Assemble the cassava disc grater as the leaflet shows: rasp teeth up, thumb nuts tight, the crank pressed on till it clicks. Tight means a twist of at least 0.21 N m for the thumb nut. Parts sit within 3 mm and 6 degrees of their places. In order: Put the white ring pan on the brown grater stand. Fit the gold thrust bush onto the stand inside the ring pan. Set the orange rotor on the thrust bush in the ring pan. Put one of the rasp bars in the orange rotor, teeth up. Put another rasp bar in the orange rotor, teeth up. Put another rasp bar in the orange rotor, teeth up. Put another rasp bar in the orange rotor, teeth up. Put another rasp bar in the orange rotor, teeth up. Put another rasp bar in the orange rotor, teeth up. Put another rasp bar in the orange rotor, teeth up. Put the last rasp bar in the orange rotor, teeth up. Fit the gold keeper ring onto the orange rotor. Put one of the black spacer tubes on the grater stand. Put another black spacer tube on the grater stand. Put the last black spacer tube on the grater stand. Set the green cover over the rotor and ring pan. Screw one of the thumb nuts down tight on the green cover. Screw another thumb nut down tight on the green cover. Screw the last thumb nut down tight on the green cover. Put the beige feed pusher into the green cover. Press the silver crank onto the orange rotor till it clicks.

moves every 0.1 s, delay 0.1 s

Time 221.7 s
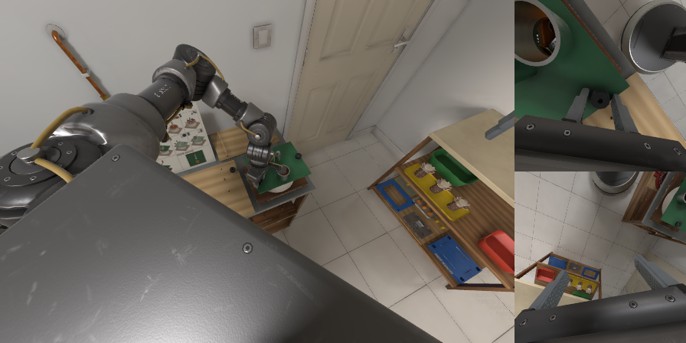C560 R632571300500600500415500553110e625493238 L503673334500600500468500405039e457569357 E532559

L500500500500443500500e495507499
L500500500501442500500
L500500499500442500500
L499500499500443500500
L500500500500443500500
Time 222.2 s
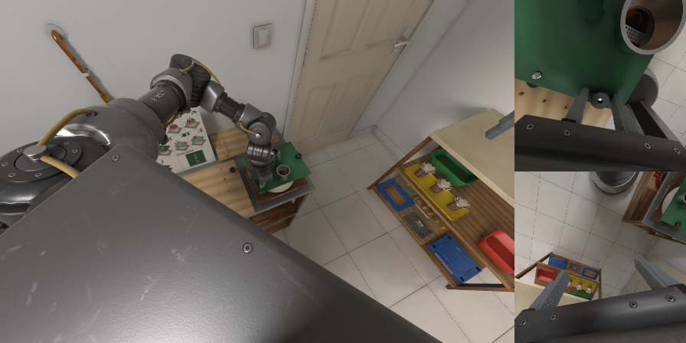C560 R632570300500600500415500553110e625493238 L503673334500600500569500428039e454574356 E532559

L500500500500443500500e497507498
L500500500500442500500
L500500500500443500500
L500500500500443500500
L500500500500443500500
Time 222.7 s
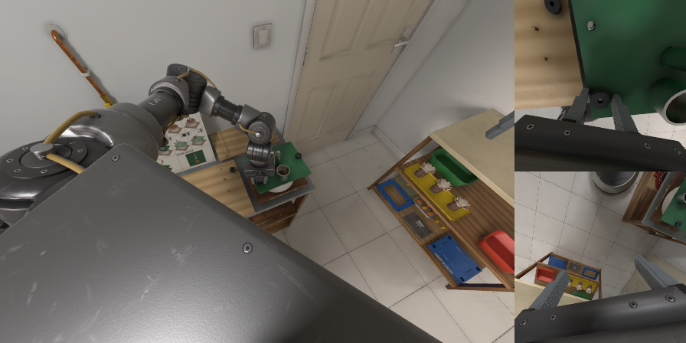C560 R632570300500600500415500553110e625493238 L503673334500600500596500527039e451578355 E532559

L500500500500442500500e498505498
L500500500500442500500e502498500
L500500500500442500500e503497501
L500500500500442500500
L500500499500442500500e500501500
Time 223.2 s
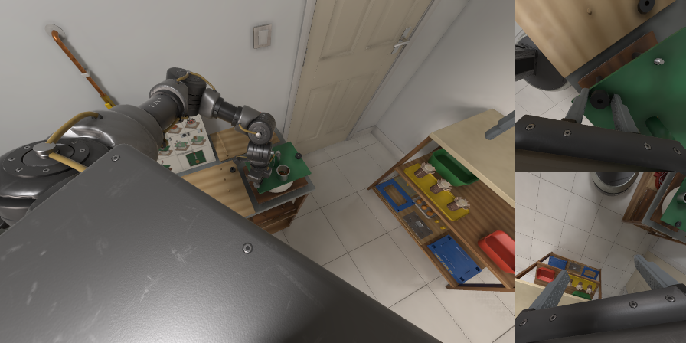C560 R632570300500600500415500553110e625493238 L503673334500600500521500598039e451580354 E532559

L500500500500443500500e502497501
L500499500500442500500
L500500499499444500479
L500500500500462500500
L499500500500485500500
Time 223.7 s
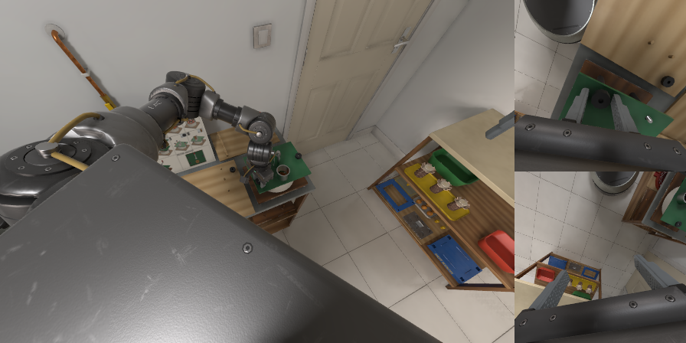C560 R632570300500600500415500553110e625493238 L503673334500600500431500572029e450581353 E532559

hold
L500500499500502500500
L500500499500519500500e502495502
L500500499500540500500
L500500499500551500500
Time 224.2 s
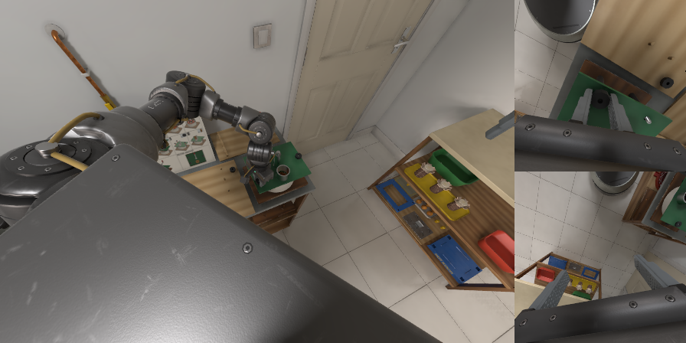C560 R632570300500600500415500553110e625493238 L503673334500600500452500588028e451580354 E532559

L500500499500554500500
L500500500500555500500e505490503
L500500500500555500500
L500500500500554500500
L500500500500554500500
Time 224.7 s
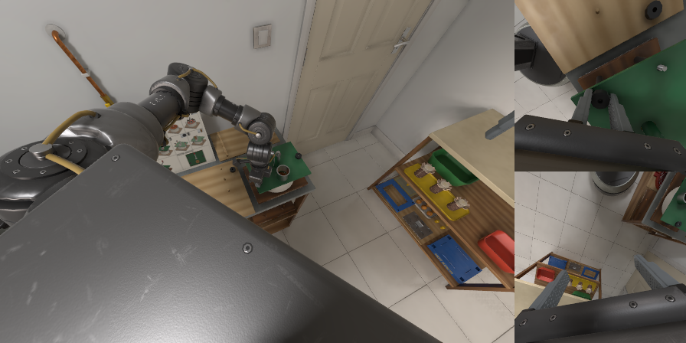C560 R632570300500600500415500553110e625493238 L503673334500600500551500586028e453576355 E532559

L500500500500553500500e508491502
L500500500500554500500
L500500500500554500500
L500500500500554500500
L500500500500555500500e508490502
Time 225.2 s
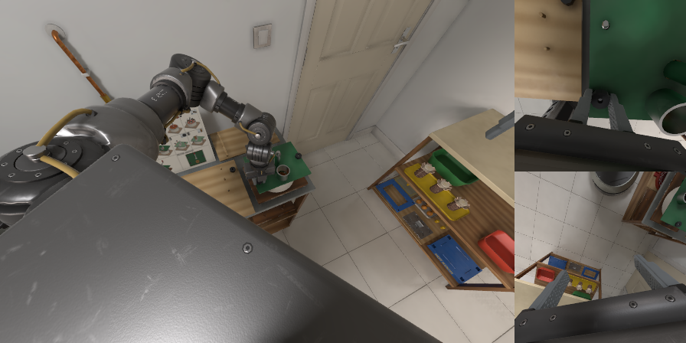C560 R632570300500600500415500553110e625493238 L503673334500600500600500502028e455572356 E532559

L500500500501554500500
L500500500501554500500
L500500500500554500500
L500500500500554500500e508490501
L500500500500554500500
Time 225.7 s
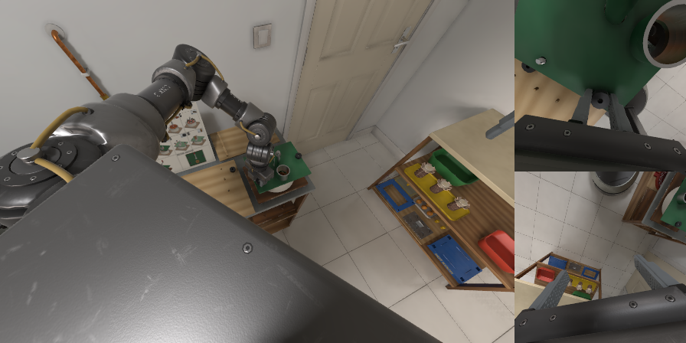C560 R632570300500600500415500553110e625493238 L503673334500600500554500416028e459566357 E532559

L500500500500554500500
L500500500500554500500e501499500
L500500500500554500500
L500500500500553500500e502499500
L500500500500548500500e498502500
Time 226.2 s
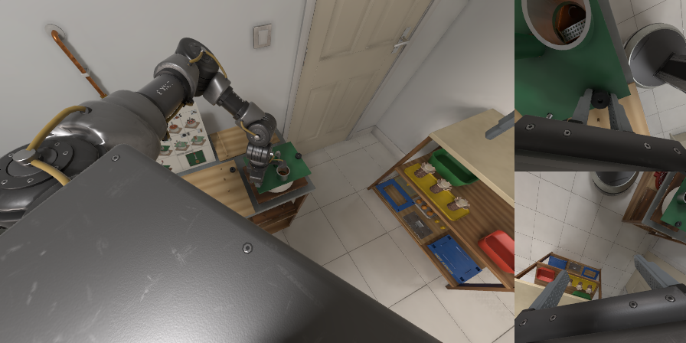C560 R632570300500600500415500553110e625493238 L503673334500600500457500410028e461564357 E532559

L500500500500542500500
L500500500500534500500
L500500500500526500500
L500500500501516500500
hold
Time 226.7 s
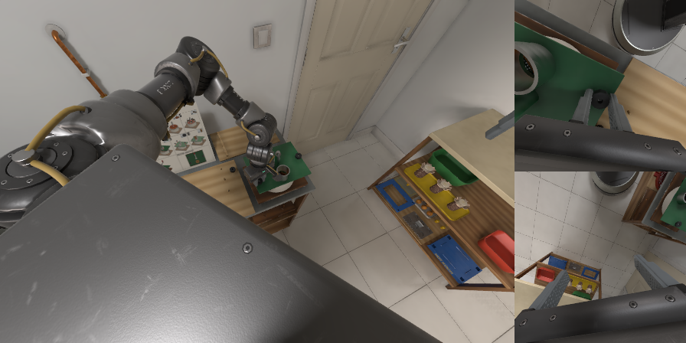C560 R632570300500600500415500553110e625493238 L503673334500600500416500446027e462564358 E532559

hold
L500500500500502500515
L500500500500502500513
L500500500500501500500
hold
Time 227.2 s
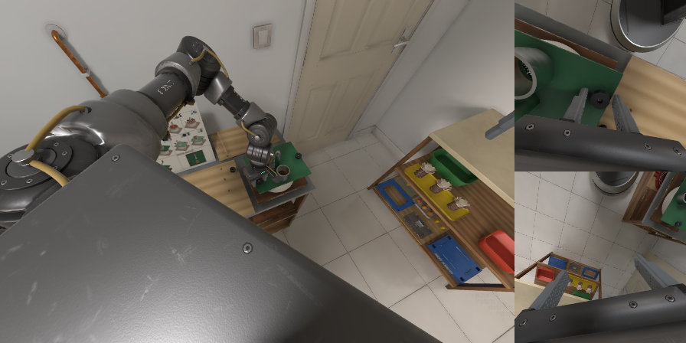C560 R632570300500600500415500553110e625493238 L503673334500600500415500447040e462564357 E532559

L500499500
L500489500
L499477500
L496474503500495500500
L490479508500488500500
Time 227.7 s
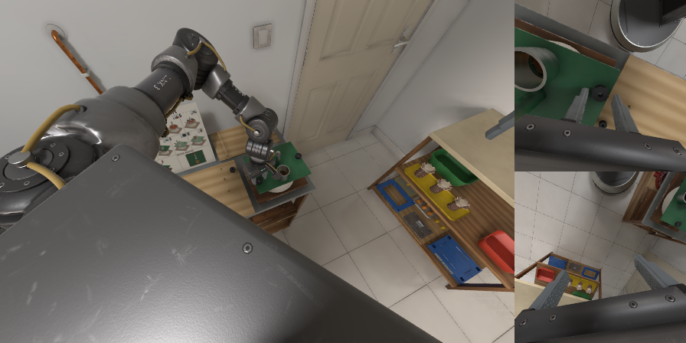C560 R632570300500600500415500553110e625493238 L502665335500600500416500445040e460558359 E532559

L484491514500478500500
L479503519500468500500
L476511522499463500500
L475513524500461500500
L474514524500462500500
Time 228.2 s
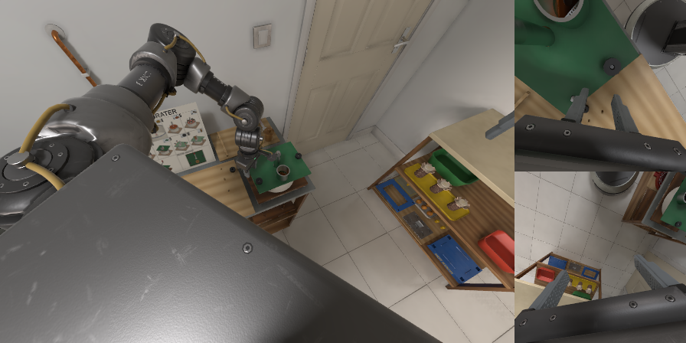C560 R632570300500600500415500553110e625493237 L491667345500600500461500408040e445559359 E532559

L474514524500462500500
L474514523500461500500e476508496
L474514524501461500500
L476515522501462500500
L478518520500463500500
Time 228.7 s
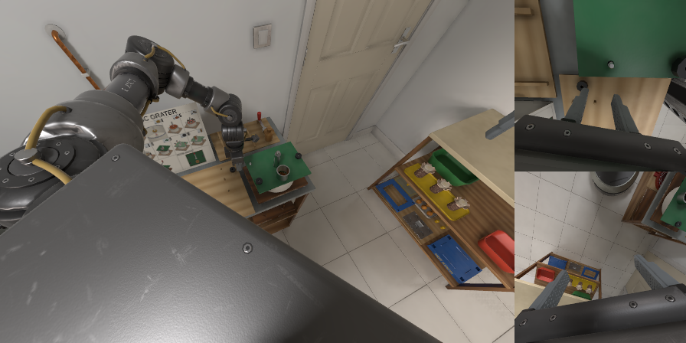C560 R632570300500600500415500553110e625493238 L477675358500600500533500406040e431565357 E532559

L481525517500469500500
L484531515501477500500
L489531510501487500500
L496528504
L500517501
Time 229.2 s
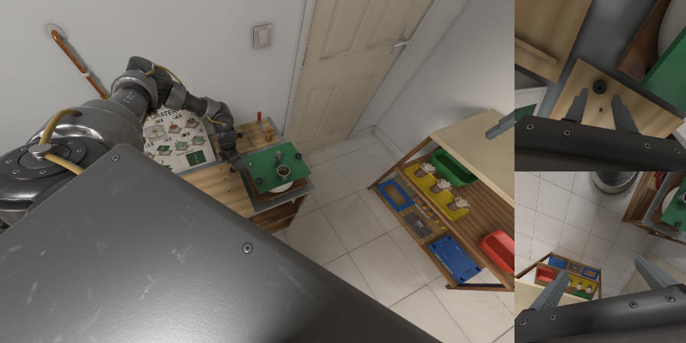C560 R632570300500600500415500553110e625493238 L470690364500600500564500424040e429575354 E532559

L500506500
hold
hold
L500509499
L500517499
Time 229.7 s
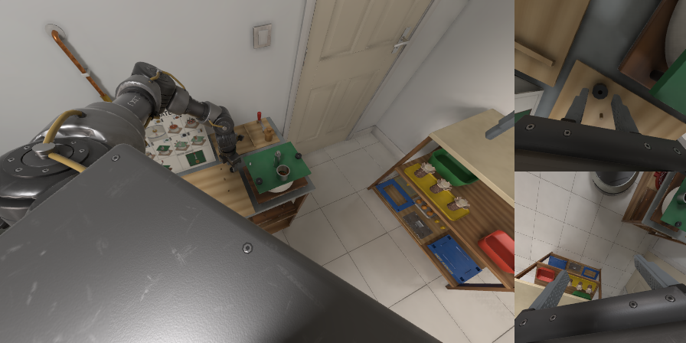C560 R632570300500600500415500553110e625493238 L470693365500600500564500423040e430577353 E532559

L500517499
L500513500500500500478
L500507500
L500502499
hold
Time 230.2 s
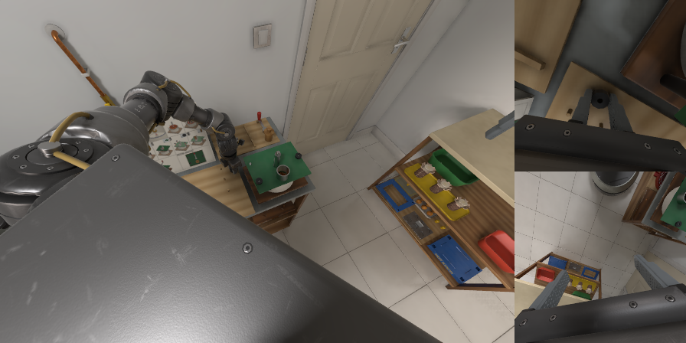C560 R632570300500600500415500553110e625493238 L470699364500600500564500423028e432581352 E532559

L500498500
L500488500
L501476500e492481505
L504462499500499500500e491473507
L507455497500495500500e492472507
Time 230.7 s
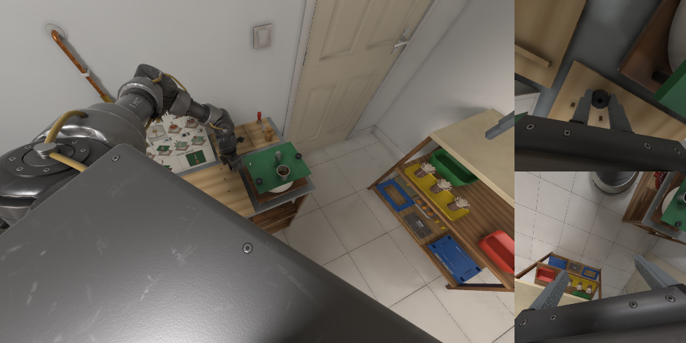C560 R632570300500600500415500553110e625493237 L471689364500600501565500424027e429574354 E532559

L510461496499483500500
L511472496499470500500
L513477496499464500500
L515479495500463501500
L516479494500464501500
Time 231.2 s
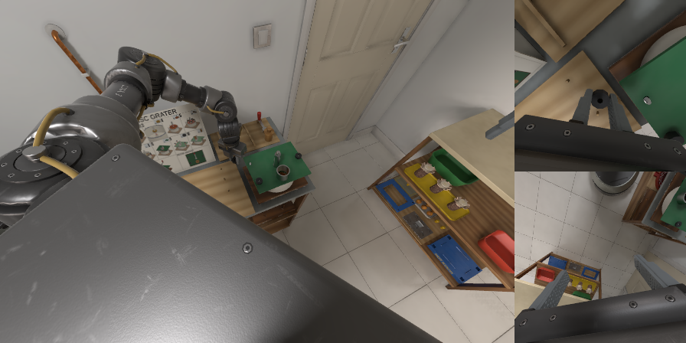C560 R632570300500600500415500553110e625493238 L477673362500600500594500466027e428567355 E532559

L517479494500464500500
L517479494500464500500
L517480493500464500500e512492504
L518480493499463500500e512492504
L517481494499463500500
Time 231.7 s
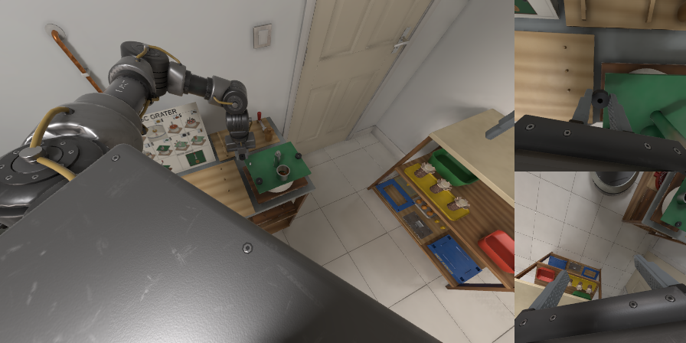C560 R632570300500600500415500553110e625493238 L486661358500600500594500534027e432564357 E532559

L515485495500464500500
L514491495500465500500e514494503
L513499495500469500500e517494503
L512508496500477500500
L508517497499487500500
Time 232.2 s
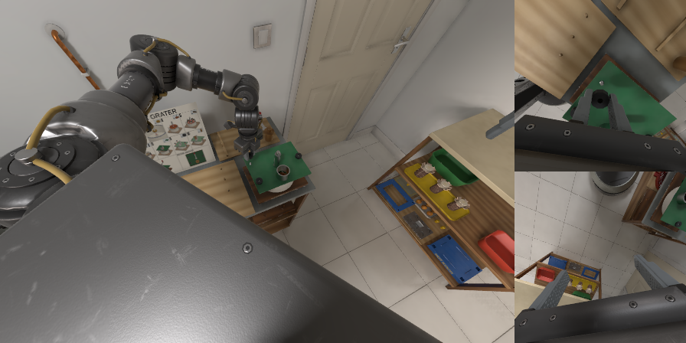C560 R632570300500600500415500553110e625493238 L494658356500600500560500580027e439563358 E532559

L504520499
L500513500500499500500
hold
L500500500
hold
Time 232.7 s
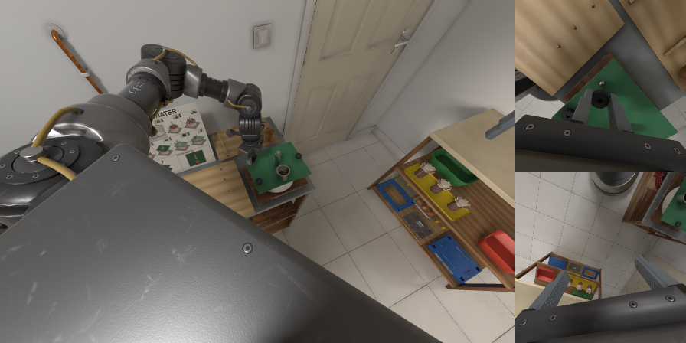C560 R632570300500600500415500553110e625493238 L495664356500600500556500583027e441567357 E532559

hold
hold
L498503502
L496506503
L494508503
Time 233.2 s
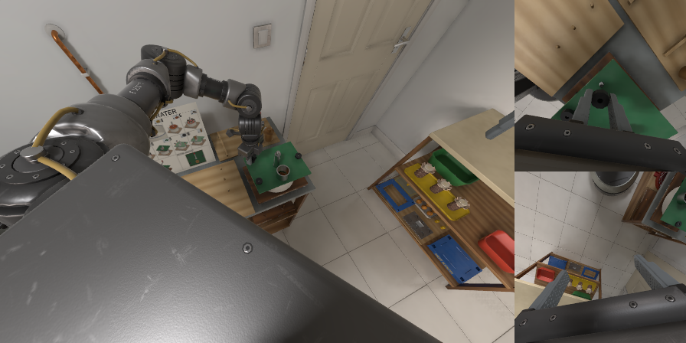C560 R632570300500600500415500553110e625493238 L494665356500600500556500583027e441568357 E532559

L495507503
L497507502
L499507501
L500507500
L500506500
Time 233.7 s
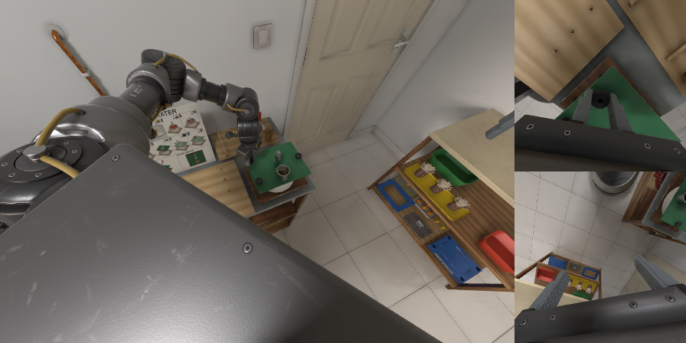C560 R632570300500600500415500553110e625493238 L493669357500600500556500583027e440570357 E532559

L500506500
L500505500
L500503500
hold
hold
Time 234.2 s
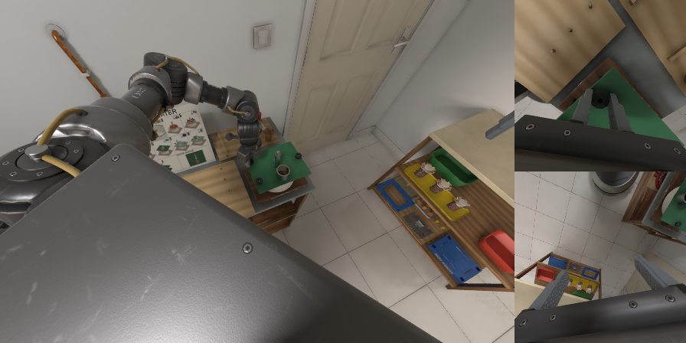C560 R632570300500600500415500553110e625493238 L493671358500600500556500583027e441571357 E532559

hold
L500502500500524500500
L500502500500547500500e505493502
L500502500500556500500
L500502500500557500500
L501502500500558500500e507489503
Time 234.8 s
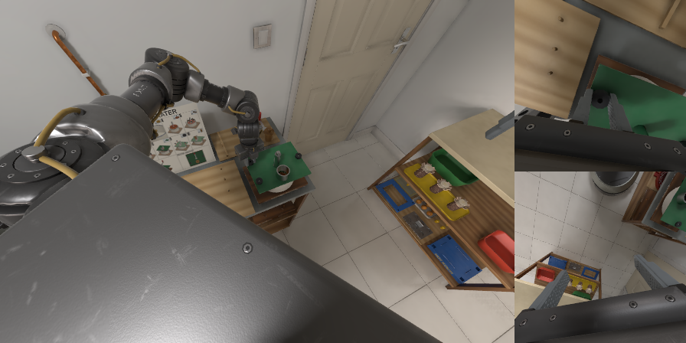C560 R632570300500600500415500553110e625493238 L493671358500600500595500531027e442568358 E532559

L501502500500557500500
L501502500500557500500
L501502500500557500500
L501502500500558500500e509489502
L501502500500558500500e505494501
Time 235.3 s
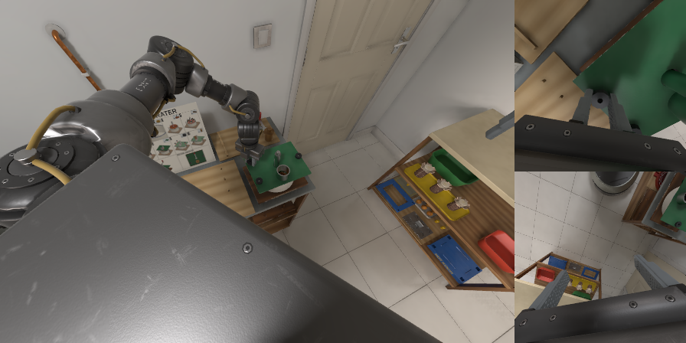C560 R632570300500600500415500553110e625493238 L493671358500600500573500432027e447562359 E532559

L501502500500557500500
L501502500500557500500e500500500
L501502500500557500500
L501502500500557500500e500501500
L501502500500558500500e499504499
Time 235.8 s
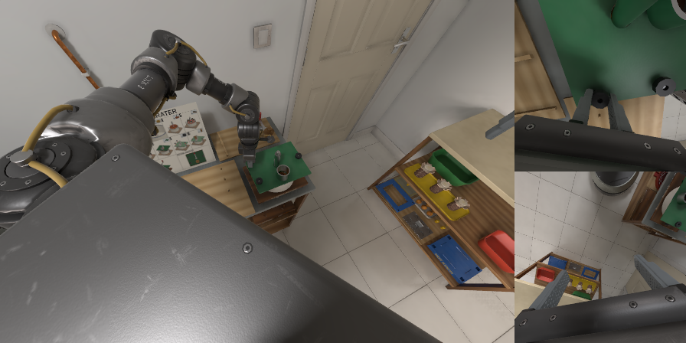C560 R632570300500600500415500553110e625493238 L493671357500600500476500403027e448561359 E532559

L501502500500558500500
L501502500500557500500
L501502500500553500500
L501502500500533500500
L501502500500513500500
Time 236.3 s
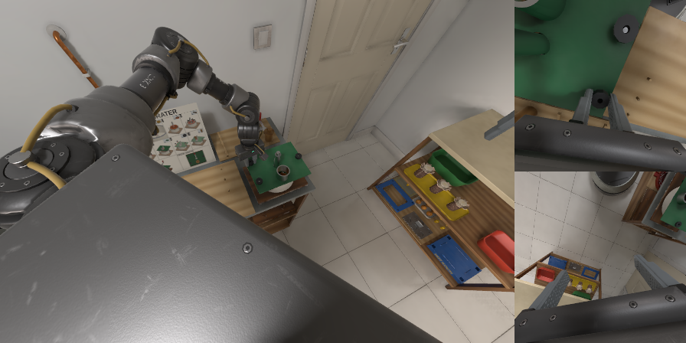C560 R632571300500600500415500553110e625493238 L493672357500600500405500468027e450559360 E532559

hold
hold
L500500500
hold
hold
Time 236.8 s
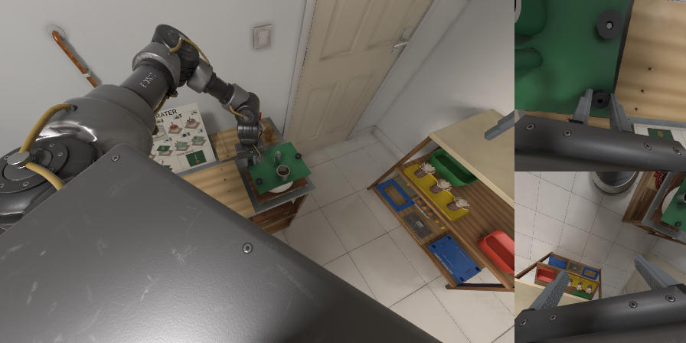C560 R632571300500600500415500553110e625493238 L493672357500600500404500472027e449559359 E532559

hold
L500500500500500500514
L500500500500500500512
hold
hold
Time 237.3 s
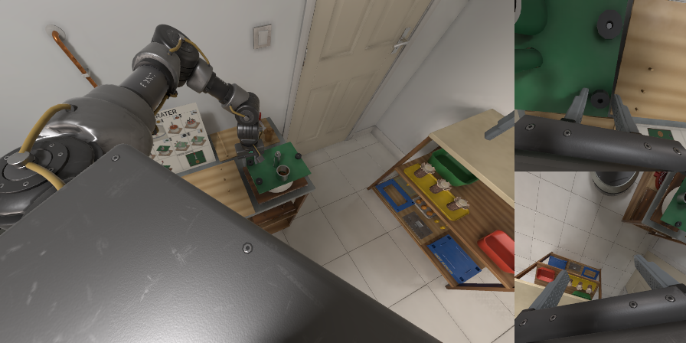C560 R632571300500600500415500553110e625493238 L493672357500600500404500472039e449559359 E532559

L500500500500498500500
L500501500500480500500
L501502500500458500500
L500501500500446500500
L500500500500443500500
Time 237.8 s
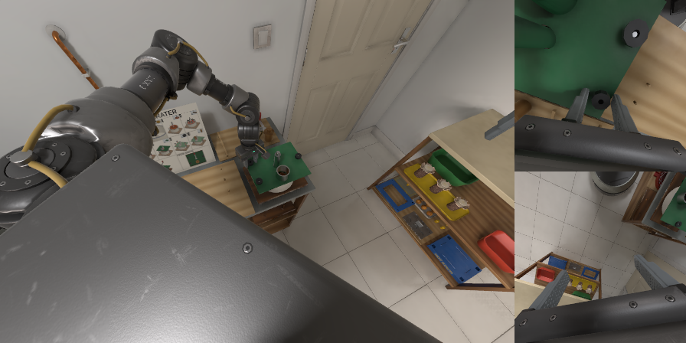C560 R632571300500600500415500553110e625493238 L493672357500600500431500428039e447562359 E532559

L500500500500442500500
L500500499500443500500
L500500500500442500500e494508498
L500500500500442500500
L500500500500442500500
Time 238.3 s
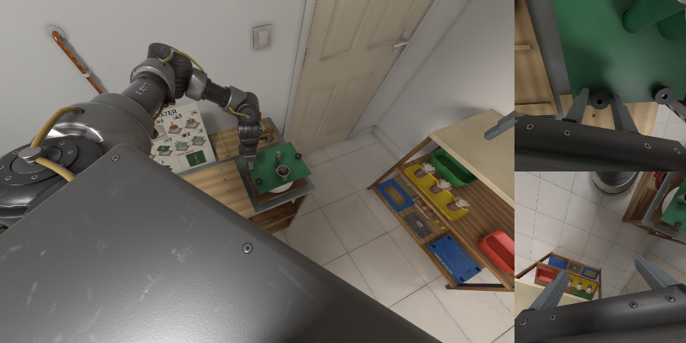C560 R632571300500600500415500553110e625493238 L493672357500600500532500405039e443568357 E532559

L500500500500442500500
L500500500500443500500
L500500500500443500500e497508498
L500500500500443500500
L500500499500443501500
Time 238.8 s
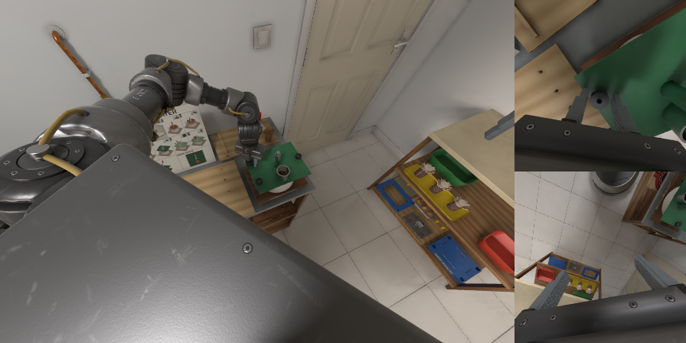C560 R632571300500600500415500553110e625493238 L493672357501600500599499484039e440573356 E532559

L500500499500442501500
L500500500500443500500
L500500501500443500500e497507497
L499500500500443500500
L500500500500442500500
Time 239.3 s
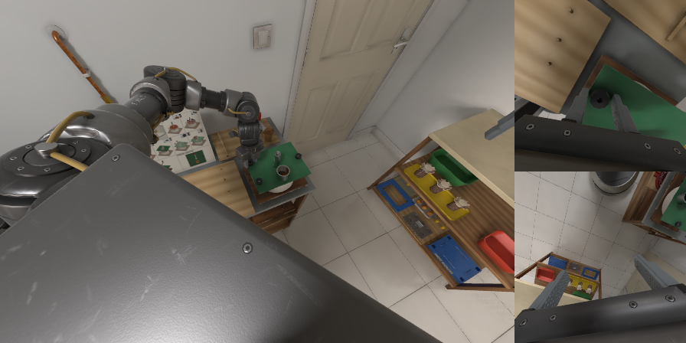C560 R632571300500600500415500553110e625493238 L493672357500600500560500580039e438578354 E532559

L500501499500442500500
L500500500500442500500e501500500
L500500500500443500500
L501499500500443500500e501501500
L500500499500442500500e501498501
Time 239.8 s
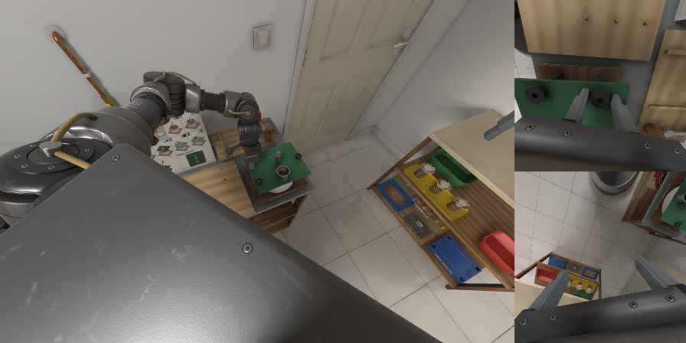C560 R632571300500600500415500553110e625493238 L493673357500600500457500590039e438580353 E532559

L500499500500442500500
L500500500499444500479
L499500500499461500500
hold
L500500500501497500500
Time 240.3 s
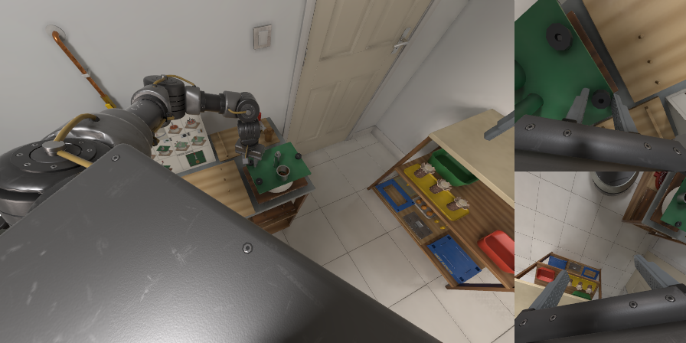C560 R632571300500600500415500553110e625493238 L493672357500600499406500534029e437582352 E532559

hold
hold
L501500500500502500500
L501500500500519500500e502494503
L501500500500541500500
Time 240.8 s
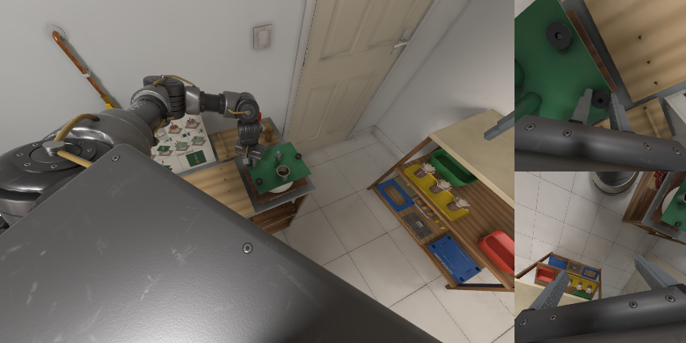C560 R632571300500600500415500553110e625493238 L493672357500600500410500544028e438581353 E532559

L501500500500552500500
L500500500500555500500
L500500500500555500500
L500500500500554500500e505490504
L500500500500554500500
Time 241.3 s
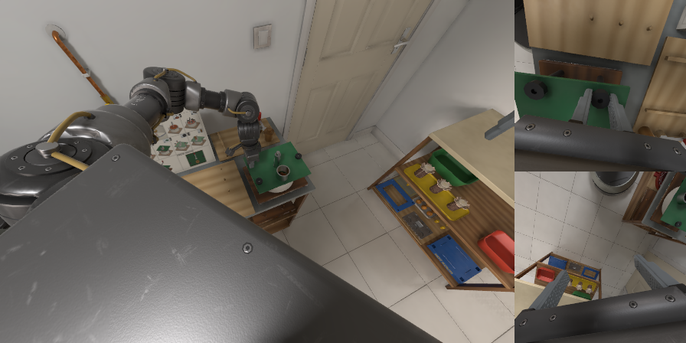C560 R632571300500600500415500553110e625493238 L493672357500600500490500599028e439576355 E532559

L500500500500555500500
L500500500500555500500
L500500500500554500500e505491503
L501500500500554500500
L501500500500555500500
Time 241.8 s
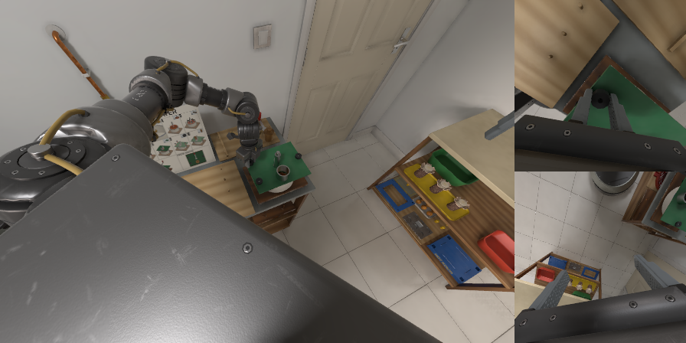C560 R632571300500600500415500553110e625493238 L493672357500600500580500560028e441572356 E532559

L501500500500555500500e507490503
L501500500500555500500
L501500501500555500500
L501500501500555500500
L501500501500555500500e508488503
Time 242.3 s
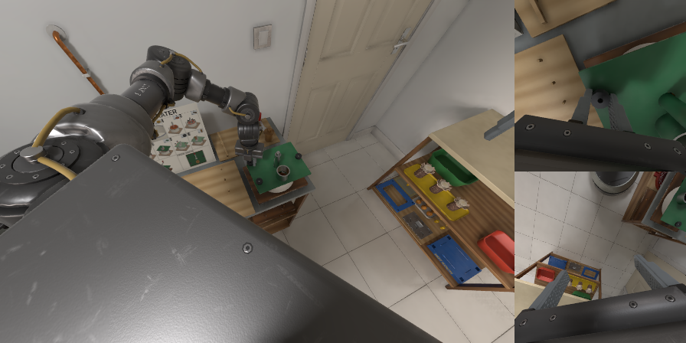C560 R632571300500600500415500553110e625493238 L493673357500600500593500462028e444567358 E532559

L501500501500555500500
L501500500501554500500
L501500500501555499500
L501500500500554500500e504495501
L501500500500554500500
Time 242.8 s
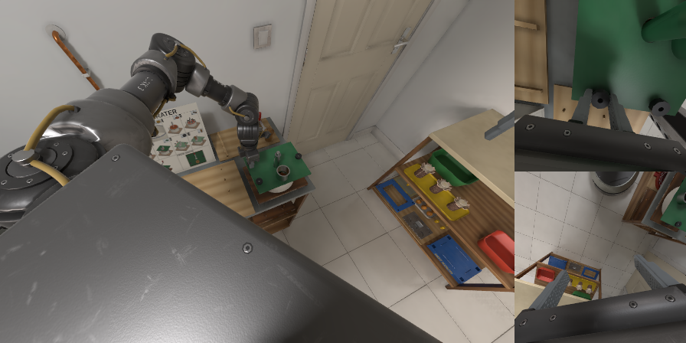C560 R632571300500600500415500553110e625493238 L493672357500600500515500401028e447562359 E532559

L501500500500555500500e501500500
L501500500500556500500
L501500500500555500500e497504499
L501501500500555500500
L501501500499554500500
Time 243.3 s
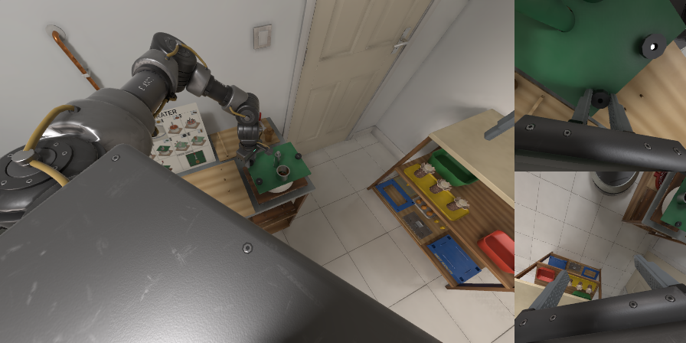C560 R632571300500600500415500553110e625493238 L493673357500600500423500437028e447562359 E532559

L501501500500553500500
L501500500500536500500
hold
L501500501500502500500
hold
